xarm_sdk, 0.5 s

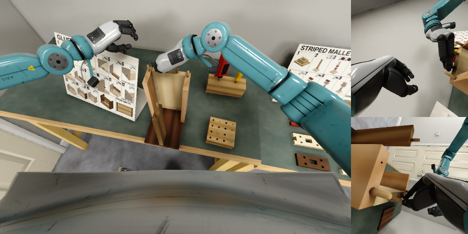R 511 58 1087, 61 43 -66, -57 82 0, 0, tips 15 37 124, 16 56 125, 7 45 65. L 552 148 1149, 64 -42 -65, -33 62 -72, 21, tips 15 -29 124, 21 -65 126, 4 -65 126. Base. Head 0 62. Camera 95 0 1478, 47 0 -88, 0 -100 0
right.set_servo_cartesian([510.7, 57.7, 1087.2, -179.7, 48.3, -144.9])
right.set_gripper_position(0)
right.move_thumb(15.2, 37.2, 124.1)
right.move_index(16.1, 55.5, 125.5)
right.move_middle(6.7, 44.7, 64.9)
left.set_servo_cartesian([551.6, 147.8, 1149.3, -132.3, 14.8, -136.3])
left.set_gripper_position(184)
left.move_thumb(14.9, -29.0, 124.4)
left.move_index(21.0, -64.6, 125.6)
left.move_middle(4.1, -64.9, 125.7)
base.move(0.0, 0.0, 0.0)
head.move(0.0, 62.1)

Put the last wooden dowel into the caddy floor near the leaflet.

right.set_servo_cartesian([506.7, 54.6, 1088.6, -176.8, 52.2, -149.0])
right.move_thumb(15.1, 44.3, 121.6)
right.move_index(17.0, 48.0, 123.0)
right.move_middle(6.7, 44.6, 64.6)
left.set_servo_cartesian([551.5, 147.7, 1149.4, -132.3, 14.8, -136.3])
left.set_gripper_position(185)
left.move_thumb(14.7, -28.8, 124.4)
left.move_index(20.9, -64.7, 125.8)
left.move_middle(4.2, -64.8, 125.8)
base.move(0.0, -0.1, 0.0)
